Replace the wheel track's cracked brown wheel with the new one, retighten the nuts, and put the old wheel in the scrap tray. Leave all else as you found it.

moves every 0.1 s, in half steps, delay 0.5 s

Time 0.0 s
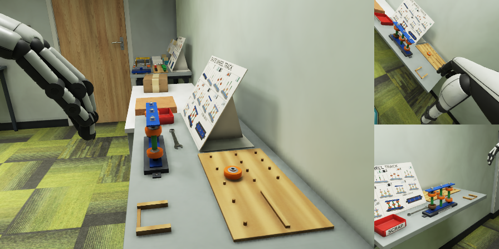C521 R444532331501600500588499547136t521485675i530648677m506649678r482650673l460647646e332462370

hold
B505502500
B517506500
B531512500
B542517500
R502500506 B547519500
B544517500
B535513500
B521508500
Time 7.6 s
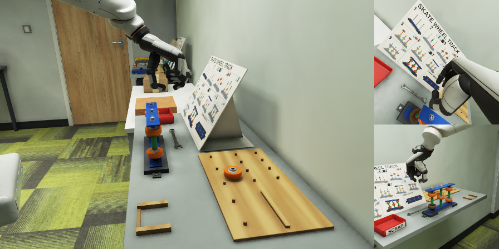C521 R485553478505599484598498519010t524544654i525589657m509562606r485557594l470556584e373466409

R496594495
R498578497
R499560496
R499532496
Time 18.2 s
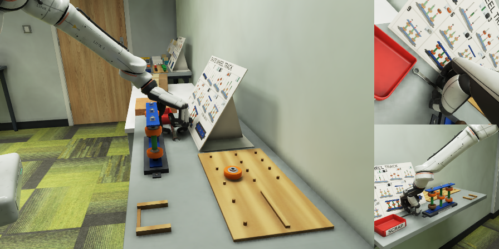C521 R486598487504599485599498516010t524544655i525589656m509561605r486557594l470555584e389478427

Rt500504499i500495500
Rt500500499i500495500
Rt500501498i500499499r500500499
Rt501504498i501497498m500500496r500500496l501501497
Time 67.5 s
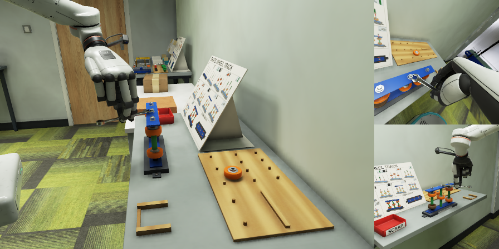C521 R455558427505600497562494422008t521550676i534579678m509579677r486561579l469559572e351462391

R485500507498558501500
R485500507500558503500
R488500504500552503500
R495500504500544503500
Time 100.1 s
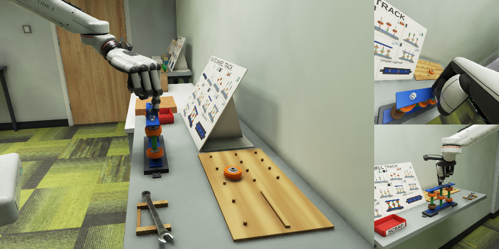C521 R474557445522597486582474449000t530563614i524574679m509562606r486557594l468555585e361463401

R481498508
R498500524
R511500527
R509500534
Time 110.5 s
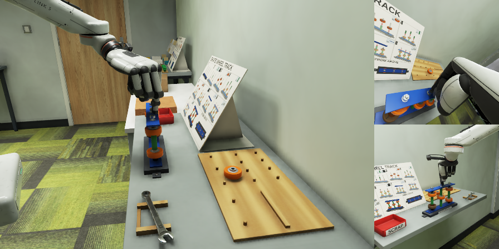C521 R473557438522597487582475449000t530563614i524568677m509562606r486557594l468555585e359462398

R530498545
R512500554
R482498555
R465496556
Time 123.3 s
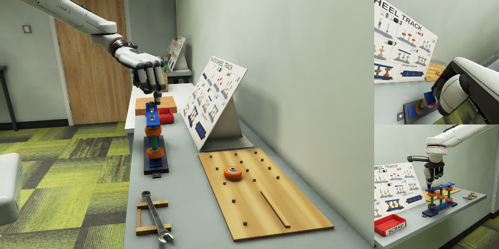C521 R474557462521597486582475449000t530563614i525566676m509562606r486557594l468555585e368465411

R493498511
R490498520
R498498524
R508498527i500503501
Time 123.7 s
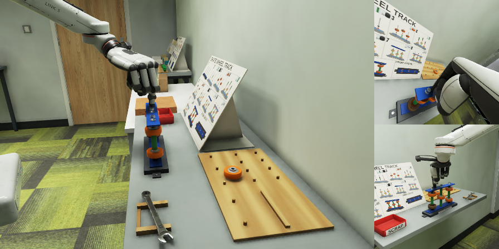C521 R470557456522597487582474449000t530563614i525566676m509562606r486557594l468555585e364464405

R507498535i500501500
R502500534
R515500509i500496499
R527498479
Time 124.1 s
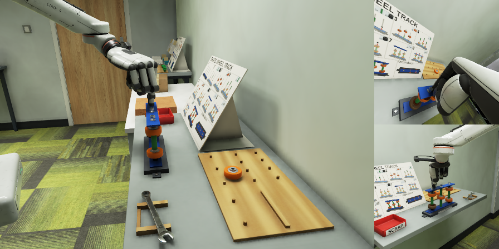C521 R469557459522597486582474449000t530563614i524568677m509562606r486557594l468555585e364464406

R505498455i500501500
R473498450
R466496476
R482498509i500499500
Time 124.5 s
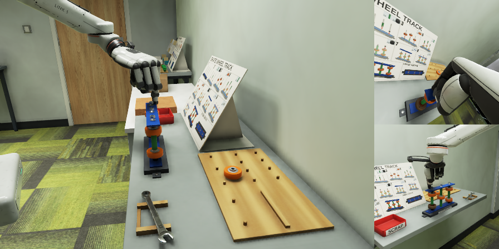C521 R472557465522597486582474449000t530563614i525567676m509562606r486557594l468555585e368465411

R498500524i500498500
R510500525i500501500
R509498531i501497499
R503500533i501497499
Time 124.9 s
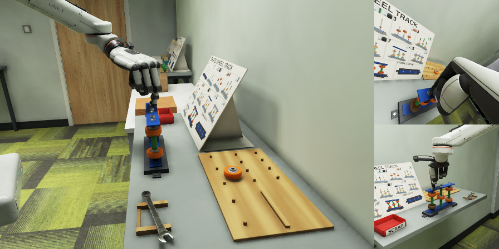C521 R470557457522597487582475449000t530563614i525567676m509562606r486557594l468555585e365464406

R515500509i501489497
R528498481i501490497
R507498457i500497499
R475498449i500503501
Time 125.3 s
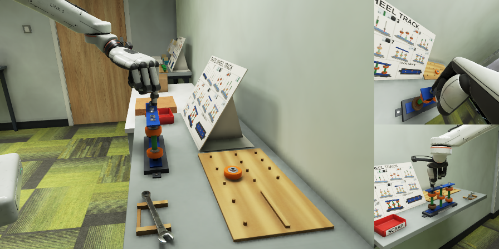C521 R470557461522597486582474449000t530563614i524573678m509562606r486557594l468555585e366464408

R473496465
R489498486
hold
hold
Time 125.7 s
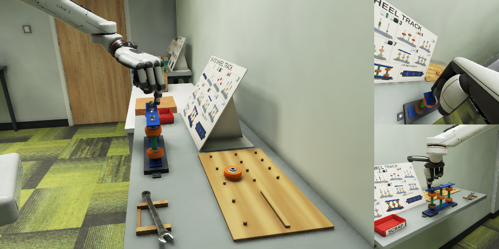C521 R474557462521597486582475449000t530563614i525565676m509562606r486557594l468555585e368465411

R499484498
R499472498
R500478497
hold
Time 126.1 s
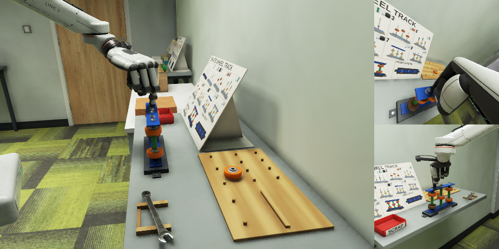C521 R470557456522597487582474449000t530563614i525568677m509562606r486557594l468555585e364464405

hold
hold
R499498498t500500503i499504501
Rt498497525i497524505
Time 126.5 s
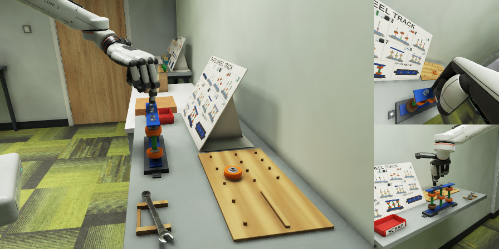C521 R470553456522597487582474449000t530563614i525568677m509562606r486557594l468555585e363463404

Rt495474554i496544506
Rt493441556i498566499l501500500
Rt494429531
Rt497454507i501532493l501501500
Rt499479498
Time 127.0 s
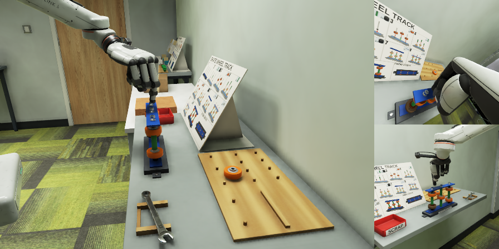C521 R470553456522597487582475449000t530563617i524571678m509562606r486557594l468555585e363463404

Rt499492498
Ri500502500l501500500
hold
hold
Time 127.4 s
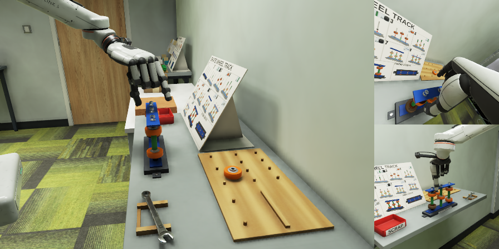C521 R470553456522597487582474449081t523498678i521639679m509562606r486557594l469555585e363463404

Rt500499500
hold
hold
hold
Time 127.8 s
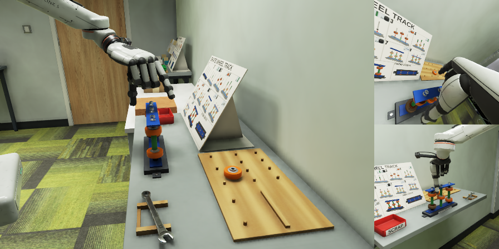C521 R470553456522597487582474449099t521485675i522649676m509562606r486557594l470556585e363463404

R498486501501506502500t500511502i500495502
R498474504504512502500t500516502i499489502
R498478504507520505500t500515501i500490502
R497490505507528509500t500510500i500490500
R498496507507530509500t500510499i500490499
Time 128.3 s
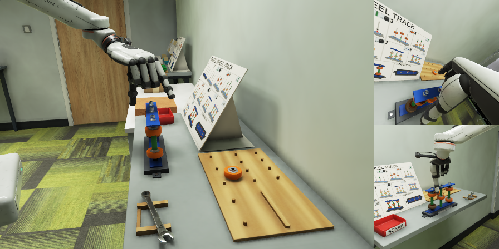C521 R470553456522597487582474449100t521484675i522648676m509562606r486557594l470556585e363463404

R498496507509528508500t500511499i500490499
R498496507509528508500t500511500i500489500
R498498507507528509500t500511499i500487500
R498502507507528509500t500511495i500487497
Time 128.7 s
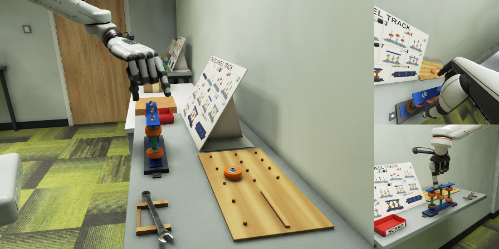C521 R470549457517598488576479439077t522501677i521637679m509562606r486557594l470556585e366464407

R497508505508526507500t500510489i500488490
R498520501504516505500t500509485i501488481
R499528498502508503500t500503491i502489483
R499520498t501505489i502490490
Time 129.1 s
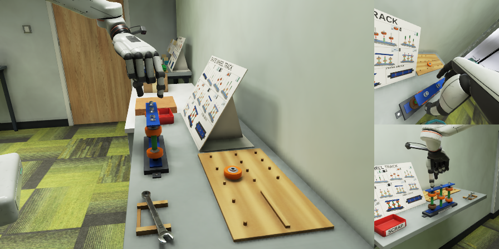C521 R469549459510599491564487424059t522513676i522624678m509562606r486557594l470556585e370466412

Rt502509493i501490497
Rt502512495i501495500
Ri500495500
Rt501505500i501496500
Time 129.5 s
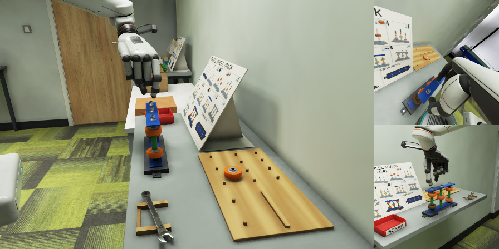C521 R468551461503600495550494413034t522527665i522605666m509562606r486557594l470556585e376469417

hold
Ri500498500
Rt500502500
R498502497t500498500
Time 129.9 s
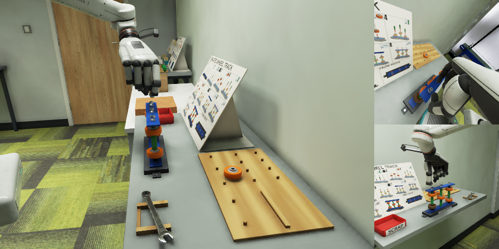C521 R468554461503600496548495413019t524537655i524593656m509561605r486557594l470556585e376469417

R498506497t500501499i501496499m500500499r500500499l500500499
R499506498t500502500i500499500m500501500r500500501l501500500
Rt500504499i500498499m500501500r500500499l500500499
Rt500501500i500501500m500500501r500500501l500500501
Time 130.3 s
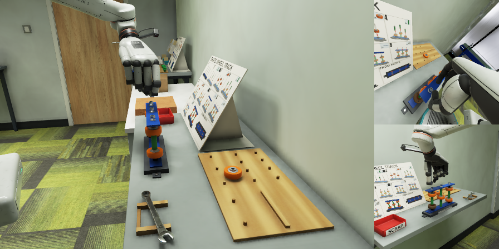C521 R468554461503600496549495413012t525542655i525590657m509561605r486557594l470556585e376469417

Ri500501500
Rl501500500
hold
hold
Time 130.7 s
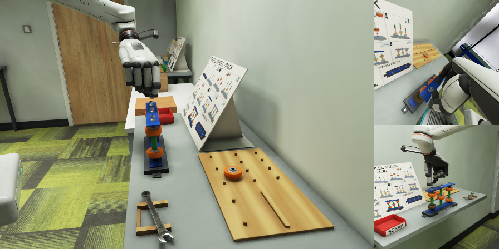C521 R468555461503600495549495413010t525544655i525588656m509562605r486557594l470556584e376469417

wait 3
R498498497
hold
hold
R500500497500498500500
R502506499500488500500
R502512499500480500500
R500516500500478500500
R500518500502482499500
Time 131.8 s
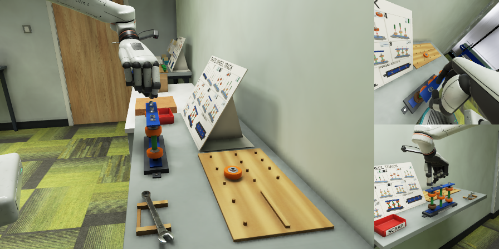C521 R468555461503600496549495413010t525544655i525589656m509561605r486557594l470556585e376469417

R500522500502490499500
R499520498
R499512498
hold
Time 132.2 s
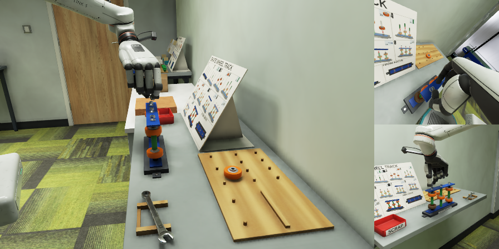C521 R468557461503600495555495417010t525544655i525589656m509561605r486557594l470556585e375468416

hold
hold
R499500496
hold
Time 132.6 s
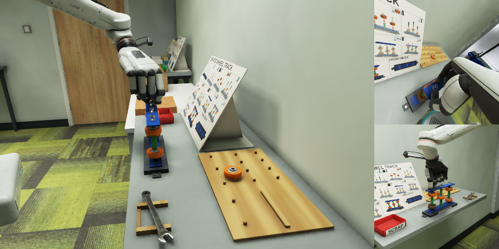C521 R468562461503600496562495422010t525544655i525589656m509561605r486557594l470556585e374468415

hold
R499500498
hold
hold
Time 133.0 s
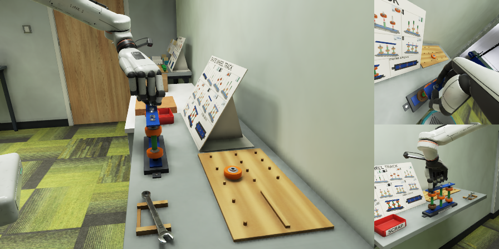C521 R468562461503600496562495422009t525544654i525589656m509561605r486557594l470556585e374468415

hold
Rt500505500i500495500
R500498497
hold
Rt500502500i501495500
R499498498
Rt500497500i501495500
Rt500498500i499500500
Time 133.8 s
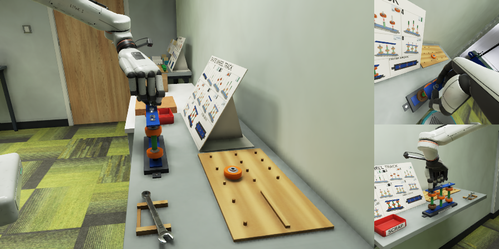C521 R468562461503600496562495422006t525547654i525587657m509561605r486557594l470556585e374468415

Rt500501500i500498499m500500499r500500498l500500499
Rt500504499i500497498m500500495r500500496l500500496
Rr500500496l501500496
Rt500504499i500496499m500500495r500500496l501501496
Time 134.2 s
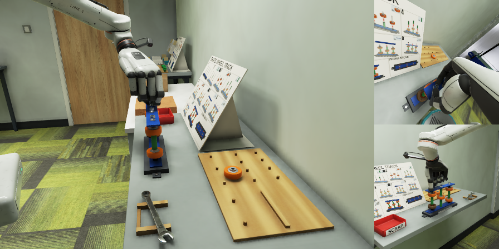C521 R468562461503600496562495422001t525550654i526582657m509561605r486557594l470556585e374468415

Rm500500495r500500496l501501496
Rr500500496
Rm500500496r500501496l500501497
Rm500500496r500501497l500501497
